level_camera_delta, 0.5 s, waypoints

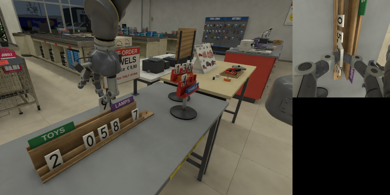R -149 233 495, -15 97 17, -74 -23 63, 1, tips 0 -14 176, 30 105 172, 0 11 178, -30 101 174. Base. Camera 1289, 1 43 90, 100 -2 0

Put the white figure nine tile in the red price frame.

R589448567501501496499t500511495i500502498m500485493r500498501
